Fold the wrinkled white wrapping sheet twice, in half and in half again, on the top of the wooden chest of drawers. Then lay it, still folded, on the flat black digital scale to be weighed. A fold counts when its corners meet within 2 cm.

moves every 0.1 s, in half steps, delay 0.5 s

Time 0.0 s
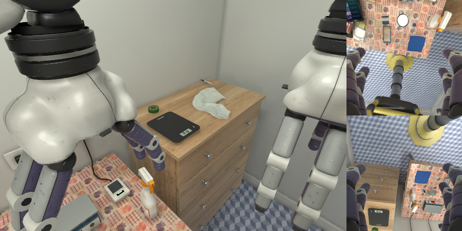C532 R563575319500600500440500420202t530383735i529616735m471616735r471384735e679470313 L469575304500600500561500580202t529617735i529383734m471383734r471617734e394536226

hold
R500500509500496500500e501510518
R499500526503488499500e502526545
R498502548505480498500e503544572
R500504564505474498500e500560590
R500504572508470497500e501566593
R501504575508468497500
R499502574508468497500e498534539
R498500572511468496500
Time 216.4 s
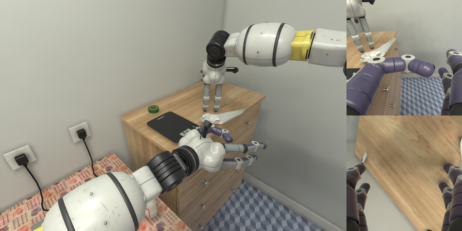C532 R553611498505585553492553416202t530383735i529617735m471616735r471383735e638534377 L552613395568521570571507430065t529625733i529535656m471383735r471617735e411594252

R495500478491488500500
R501514483489490499500
R505526489487494500500
R502532495488498501500
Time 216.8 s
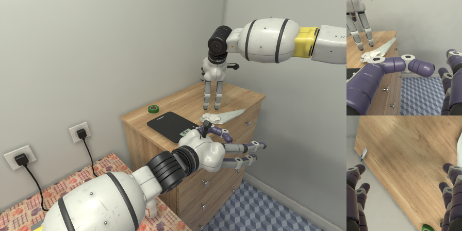C532 R552608496502586551497551414202t530383735i529617735m471616735r471383735e640532376 L552613394568521570571507430065t529625733i529535656m471383735r471617735e411594252

R501530498e497520507
R500522500498500499500
R500516500498500499500
R500508500
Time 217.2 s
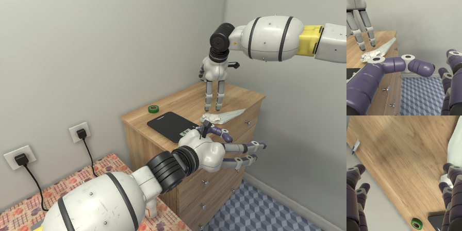C532 R550608490498589545506545411202t530383735i529617735m471616735r471383735e642532376 L552613394568521570571507430065t529625733i529535656m471383735r471617735e411594252

hold
R504502502500504500500
R510502502498508499500
R514504502497512501500
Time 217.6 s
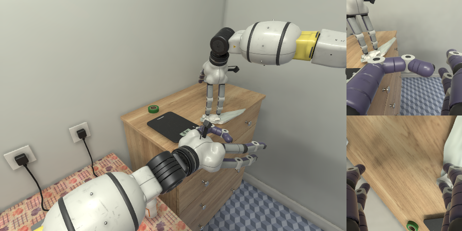C532 R551615489497592540507540408202t530383735i529617735m471616735r471383735e641536377 L552613394568521570571507430065t529625733i529535656m471383735r471617735e411594252

R518502504497514501500
R523502504498516499500
R523504504498516499500
R521504503498516499500
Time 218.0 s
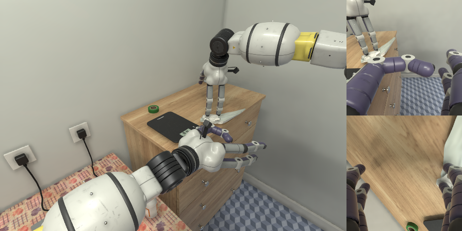C532 R551616490498592539506539408202t530383735i529617735m471616735r471383735e641536377 L552613395568521570571507430065t529625733i529535656m471383735r471617735e411594253

R522504501496518498500
R520504500496516498500
R520504500498516499500e498506504
R522502501498516499500
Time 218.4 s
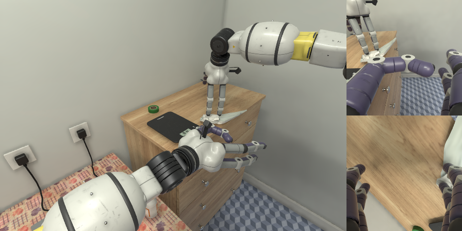C532 R555616490501593537496537407202t530383735i529616735m471616735r471383735e639536377 L552613395568521570571507430065t529625733i529535656m471383735r471617735e411594253

R522504501497516501500
R521504498497516501500
R521504498498516499500
R516502499498512499500
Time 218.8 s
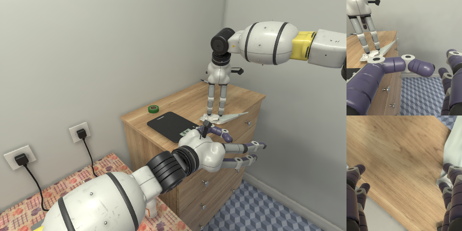C532 R560617490506594534484534407202t530383735i529616735m471616735r471383735e638536377 L552613395568521570571507430065t529625733i529535656m471383735r471617735e411594253

R511502501498508499500
hold
R502500501
hold
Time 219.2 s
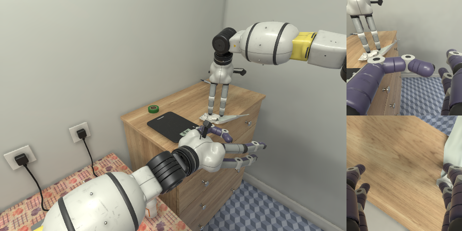C532 R565618490509595531471532410202t530383735i529616735m471616735r471383735e638537378 L552613395568521570571507430065t529625733i529535656m471383735r471617735e411594252

hold
hold
hold
L503492512496498498500
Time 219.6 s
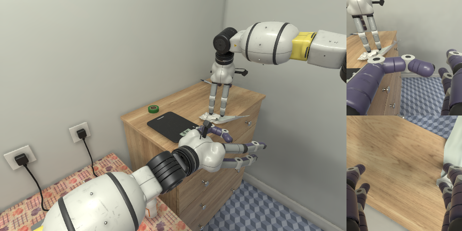C532 R568618490511595529465531411202t530383735i529617735m471616735r471383735e638537378 L552613395568521570571507430065t529625733i529535656m471383735r471617735e411594252

L505482527492498498500
L510474540487498499500
L512472550484496497500
L513472552484494497500
L510476551485494500500e549408531
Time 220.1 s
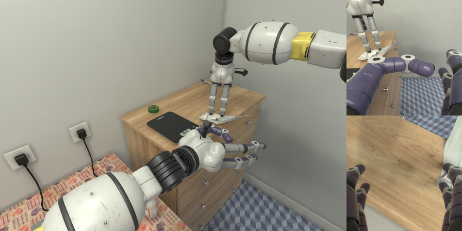C532 R568618490511595529465531411202t530383735i529617735m471616735r471383735e638537378 L552613395568521570571507430065t529625733i529535656m471383735r471617735e411594252

L509478552485494500500e547458528
L509482557483494499500
R500502500 L510492560481494498500
L512488565484494497500
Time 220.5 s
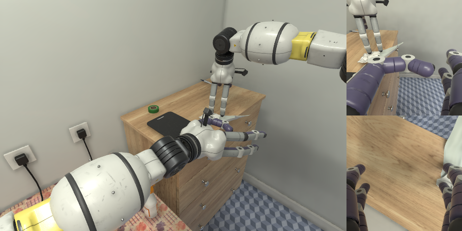C532 R568618490511595529465531411202t530383735i529617735m471616735r471383735e637537378 L554608403567524570572499431065t529625733i529535656m471383735r471617735e417578259

L516496560488494497500
L513502563492492498500
L513506563493492501500
L515508564493492501500
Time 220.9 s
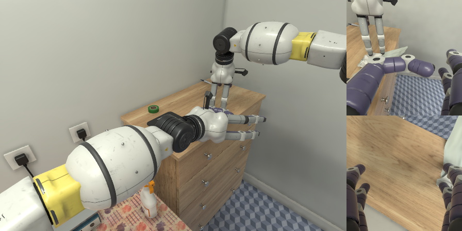C532 R568618490511595529465531411202t530383735i529617735m471616735r471383735e637538378 L557604414566532568574489434065t529625733i529535656m471383735r471617735e427570265

L512512556495490502500
L509512544497490501500
L505512528
L502516514
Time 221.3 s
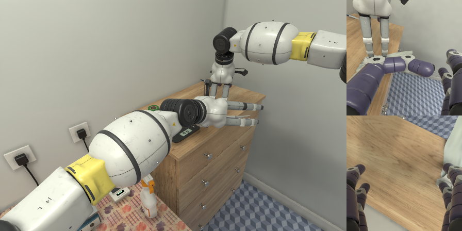C532 R568618490511595529465531411202t530383735i529617735m471616735r471383735e637538378 L560603427565538566575480437065t529625733i529535656m471383735r471617735e441576273

L501522507
L501526503
L500526500
L498524499
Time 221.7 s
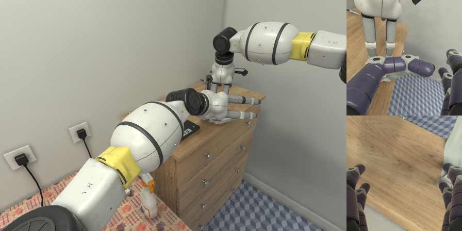C532 R568618490511595529465531411202t530383735i529617735m471616735r471383735e637538378 L562605439563542565577476441065t529625733i529535656m471383735r471617735e457578279

L499522497
L499518497498500499500
L496514494
L495510491
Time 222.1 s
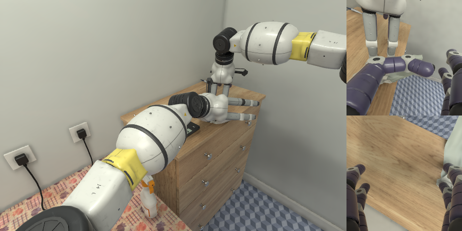C532 R568618490511595529465531411202t530383735i529617735m471616735r471383735e638538378 L563610441562542567578477442065t529625733i529535656m471383735r471617735e459580279

L493506490
L493502490
L493500492
L494498493
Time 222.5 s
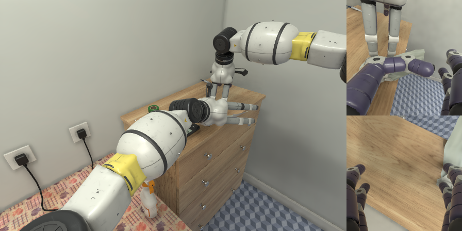C532 R568618490511595529465531411202t530383735i529617735m471616735r471383735e638538378 L562614441561542567578478442065t529625733i529535656m471383734r471617735e458582279

L498500495
L499500497
hold
hold
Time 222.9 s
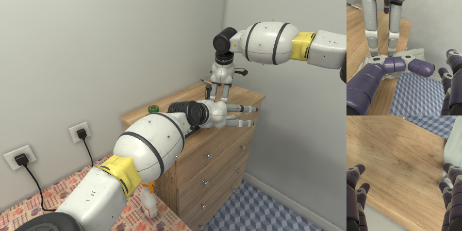C532 R568618490511595529465531411202t530383735i529617735m471617734r471383735e638538378 L561615439561542567578477442065t529625733i529535656m471383735r471617735e454582278

hold
hold
R498494499
R496488498
R494484493
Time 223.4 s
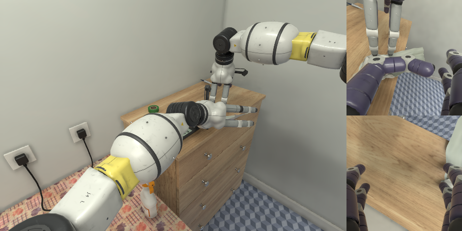C532 R568618490511595529465531411202t530383735i529617735m471617734r471383735e638538378 L560615438562542567578477442065t529625733i529535656m471383735r471617735e453582277

R494488489
R492500488
R492510490
R493516492
R497516497
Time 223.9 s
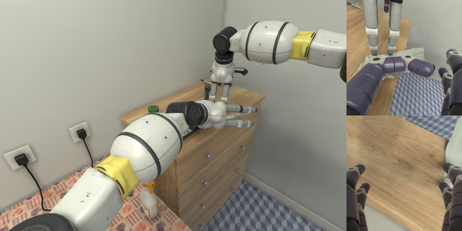C532 R568617490511595529465531411202t530383735i529617735m471617735r471383735e637537378 L560615438562542567578477442065t529625733i529535656m471383735r471617735e453582277

R500510500 L500492500
L503484499
R500504500500498500500 L506476496498500499500
L510472493497498497500
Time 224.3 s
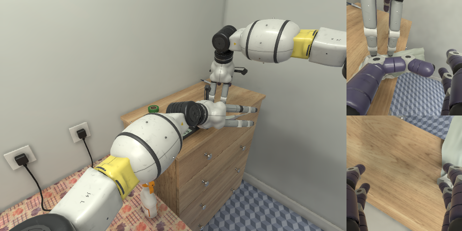C532 R566616487511595529465531412202t530383735i529617735m471617735r471383735e638536377 L560615438562542567578477442065t529625733i529535656m471383735r471617735e453582277

L515470491496496494500
L520472489496496494500
L523474488494496493500
Ri500500499 L525478489495496491500
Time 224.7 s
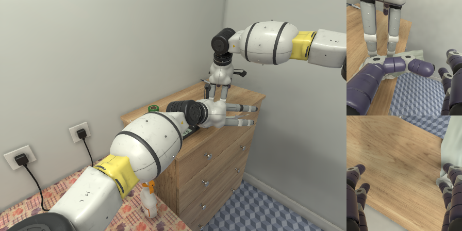C532 R566618487511595529465531411202t530383735i529617735m471617735r471383735e638536377 L561613437562542567578477442065t529625733i529535656m471383735r471617735e453581277

L528482491493496490500
L530486492492496490500
L527490495493496492500
L520496496495498496500
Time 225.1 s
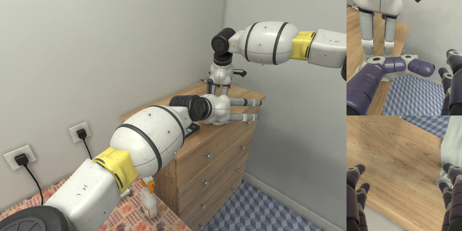C532 R565618487511595528466530411202t530383735i529617735m471617735r471383735e638536377 L564607436562541567579472445065t529625733i529535656m471383735r471617735e452575277

Ri500500501 L514508498
L505520498498500499500e502502501
Re504502502 L501524498
Rm500501500 L499522497
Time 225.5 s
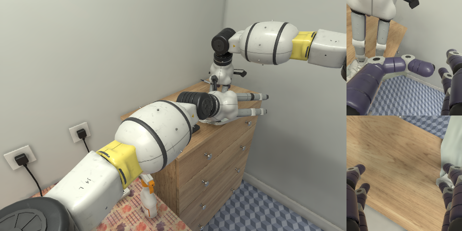C532 R565618487511595528466530411202t530383735i529616734m471616735r471383735e638536377 L570603434562540567578463450065t529625733i529535656m471383735r471617735e454571278

L497524497
L496518498
Rm500499500 L497518497
Ri500501499 L499516497
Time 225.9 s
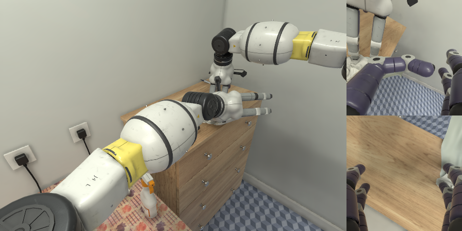C532 R566618487511595528466530411202t530383735i529617735m471617734r471383735e638536377 L573604433562541567578460452065t529625733i529535656m471383735r471617735e456570278

L500512500
hold
hold
hold
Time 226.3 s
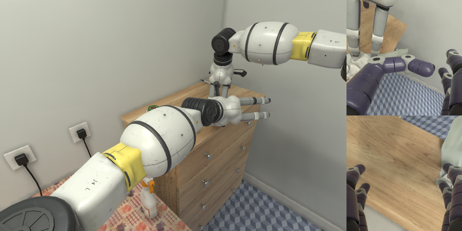C532 R565618487511595528466530411202t530383735i529616735m471617735r471383735e638537378 L572608432562541567578460452065t529625733i529535656m471384735r471617735e454572278

hold
R502482501 L498490499
R500460500 L496478494499500497500
R496430498504492500500 L490472482504500500500
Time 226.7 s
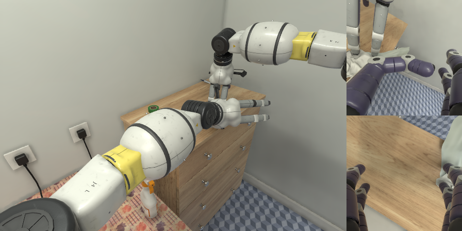C532 R565618486511595528466530411202t530383735i529617734m471617734r471383735e638537378 L572610432562541567578461452065t529625733i529535656m471385735r471617735e454572278

R493412497508482497500e515464487 L487472470510502502500
R491408496510476498500 L485480456513502501500
R487424494508474497500 L488488449513504501500
R493448492507476499500 L490496454514504504500
R497470492506480501500 L498504462510506507500e476470485
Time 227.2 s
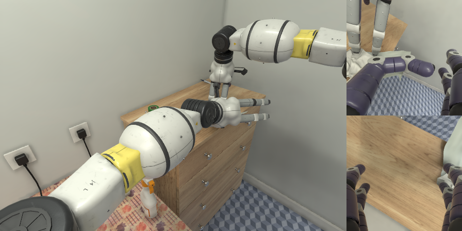C532 R566614487511595529466531411202t530383735i529617734m471617734r471383735e638535377 L572608432562541567578461452065t529625733i529535656m471384735r471617735e453571277

R502480492508482502500 L505510465510506507500e458556490
R498476486507480503500 L498516466512504508500e448612489
R499472478507474503500 L493522462518506508500
R505466469510470502500 L497526459523508508500
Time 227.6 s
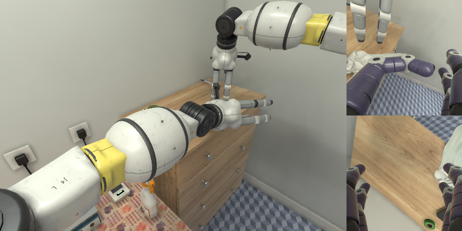C532 R563595486507593536483537409202t530383735i529617734m471617734r471383735e642526374 L569604423562535570578466448065t529625733i529535656m471384735r471617735e443559273

R508470464509468504500e586502489 L501534459523506508500
R510478463509468504500 L501540470519504506500
R515484463509468504500 L502534481516504503500
R516488459507470503500 L503522488509504500500
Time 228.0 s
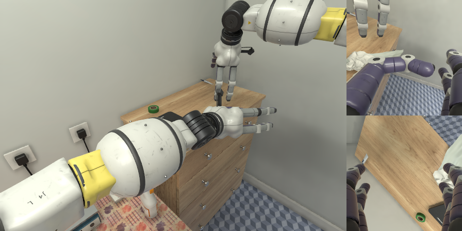C532 R562590484501590543497543410202t530383735i529617734m471617734r471383735e652524372 L568605416562532572579476443065t529625733i529535656m471384735r471617735e436566270

R518488460506470505500 L500510496503502499500
R519494463506470505500e580536484
R523498464506468505500
R526504463507468508500
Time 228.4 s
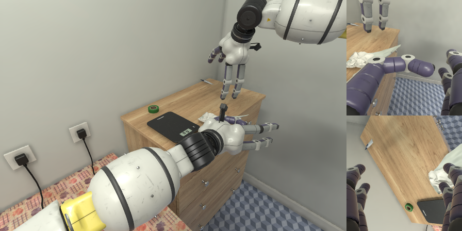C532 R563582477489586550518551416202t530383735i529617734m471617734r471383735e670523369 L567611407562525574578492437065t529625733i529535656m471384735r471617735e428588265

R530506459507470510500
R534508454506470511500
R536512450506470511500
R538516449506470511500e586578465
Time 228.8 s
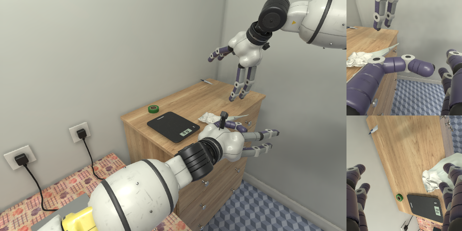C532 R566580468475581553536558427202t530383735i529617734m471617734r471383735e688528364 L568614405564523574576495436065t529625733i529535656m471384735r471617735e427594264

R539518448508468512500
R536518455506474511500
R528516467501480507500
R515512482498488504500
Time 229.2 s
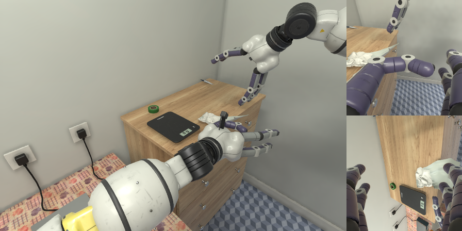C532 R571580458459575551548566442202t530383735i529617734m471617734r471383735e707539358 L568614406564523574576495436065t529625733i529535656m471384735r471617735e427594264

R505506494i500500501
hold
hold
Ri500499500
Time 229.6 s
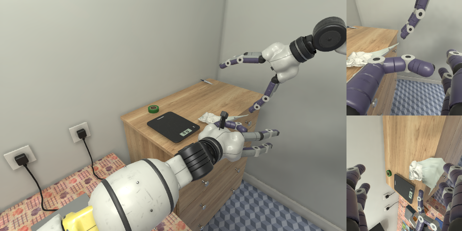C532 R579583447443568546554574459202t530383735i529617734m471617734r471383735e725555350 L568614406564523574576495436065t529625733i529535656m471384735r471617735e427594264

hold
hold
R501500503
hold
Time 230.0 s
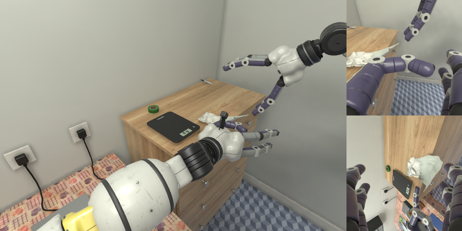C532 R580584444439567543555575462202t530383735i529618735m471617734r471383735e728559347 L568614406564523574576495436065t529625733i529535656m471384735r471617735e427594264

R502500501
hold
hold
Li500496510m500499499
Li500495510m500515505
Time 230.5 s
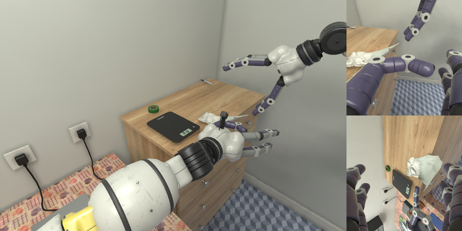C532 R580584445439567543555574461202t530383735i529617735m471617734r471383735e728558347 L568614406564523574576495436065t529625733i529535656m471384735r471617735e427594264

Li500495510m500516505
Li500494510m500516505
Li500494510m500516504
Li500494510m500516503
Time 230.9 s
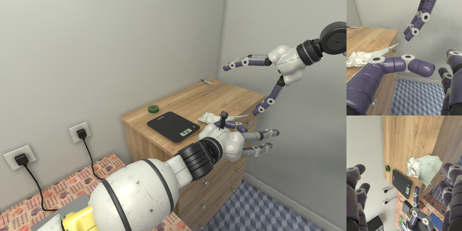C532 R581584445439567543555574461202t530383735i529617735m471617734r471383735e728558347 L568614406564523574576495436065t529625733i529535656m471384735r471617735e427594264

Li500493510m500516503
Li500493510m500516503
Li500492510m500516502
Lt500501500i500492509m500516501
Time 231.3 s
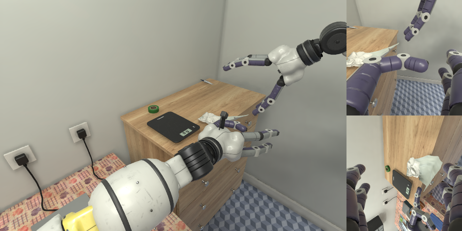C532 R581584445439567543555574461202t530383735i529617735m471617734r471383735e728558347 L568614406564523574576495436071t529625733i529528670m471399740r471617735e427594264

Li500492509m500516501
Li500491509m500516500
R500502500 Li500491509m500516500
R502506496502498501500 Li500491508m500516499
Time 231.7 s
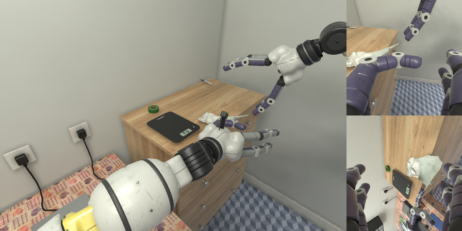C532 R581584445439567543555574461202t530383735i529617735m471617734r471383735e728558347 L568614406564523574576495436080t529625733i529520683m471419744r471617735e427594264

R502512492501496503500 Li500490508m500516499
R501520489501496503500 Li500490508m500516498
R501528487503494503500 Li500489508m500516498
R501530489502494505500 Li500489507m500516497
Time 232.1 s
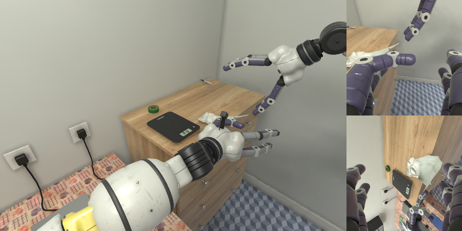C532 R581584445439567543555574461202t530383735i529617735m471617734r471383735e728558347 L568614406564523574576495436091t529626733i529510694m471439744r471617735e427594264

R503528493502494505500 Li500489507m500515497
R501528494503494503500 Li500488507m500515496
R500530496503496503500 Li500488506m500515496
R500530500502498505500 Li500488506m500515495
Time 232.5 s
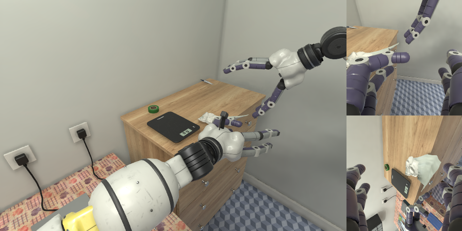C532 R581588443438566542555575464202t530383735i529617735m471617734r471383735e729560346 L568614406564523574576495436103t529626733i529498704m471459743r471617735e427594264

R499530502500500504500 Li500488506m500515495
R499524502501500503500 Li500487505m500514494
R499518502501500503500 Li500487505m500514494
Li500487504m500514493
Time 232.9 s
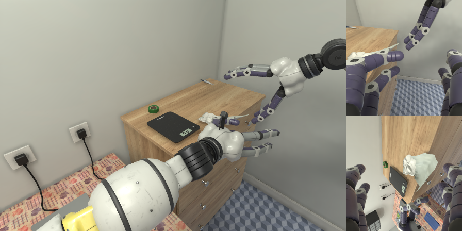C532 R581594441434563541554578468202t530383735i529617735m471617734r471383735e732565344 L568614406564523574576495436116t529626733i529484713m471477739r471617735e427594264

R500502500 Li500487504m500514493
Li500486503m500513492
Li500486503m500513492
R500500500 Li500486503m500513492
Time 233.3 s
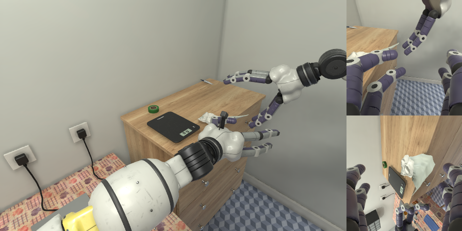C532 R580600441432561541552580469202t530383735i529617735m471617734r471383735e734568342 L568614406564523574576495436131t529626733i529469720m471495732r471617735e427594264

Li500489502m500511492
Li500491502m500507494
Li500493502m500504495
Li500495502m500503496
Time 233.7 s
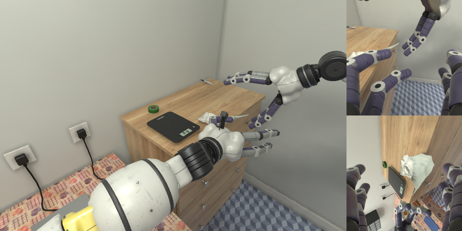C532 R580600441432560541552580469202t530383735i529617735m471617734r471383735e734568342 L568614406564523574576495436148t529626733i529453725m471512724r471617735e427594264

Li500495502m500503496
Li500495502m500502496
Li500495502m500502496
Li500495502m500502496
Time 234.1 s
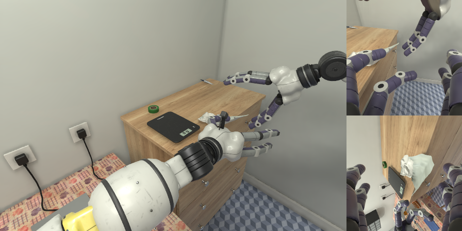C532 R580600441432560541552580469202t530383735i529617735m471617734r471383735e734568342 L568614406564523574576495436161t529626733i529439728m471524715r471617735e427594264

Li500495502m500502496
Li500495502m500502496
Li500495502m500502496
Li500495502m500502496
Li500495501m500502496
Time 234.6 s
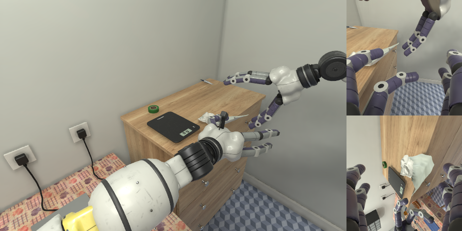C532 R580600441432560541552580469202t530383735i529617735m471617734r471383735e734568342 L568614406564523574576495436168t529626733i529432731m471527709r471617735e427594264

Li500495501m500502496
Li500494501m500501496
Li500495501m500501496
Li500495501m500501496
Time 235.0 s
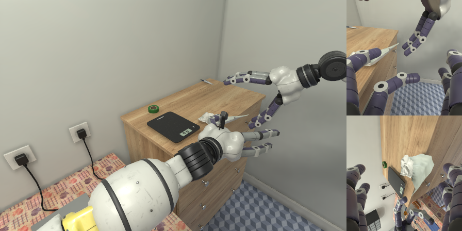C532 R580600441432560541552580469202t530383735i529617735m471617734r471383735e734568342 L568614406564523574576495436175t529626733i529426733m471530704r471617735e427594264

Li500493500m500500496
Li500495501m500501496
Li500495501m500501495
Li500496501m500502495
Li500495501m500502495
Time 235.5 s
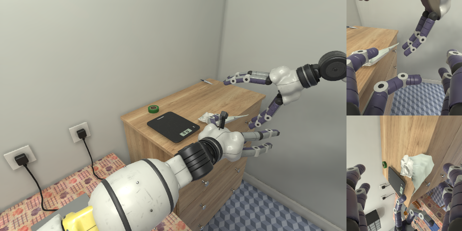C532 R580600441432560541552580469202t530383735i529617735m471617734r471383735e734568342 L568614406564523574576495436184t529626733i529417735m471532697r471617735e427594264

Li500494500m500501495
Li500494500m500501495
Li500494500m500501495
Li500495500m500501495
Li500495500m500501495
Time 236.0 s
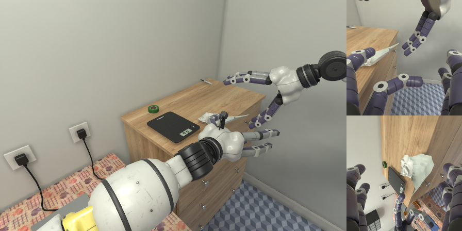C532 R580600441432560541552580469202t530383735i529617735m471617734r471383735e734568342 L568614406564523574576495436192t529626733i529409737m471534690r471617735e427594264

Li500495500m500501495
Li500495499m500500495
Li500494500m500500496
L503504503i500494499m500500495
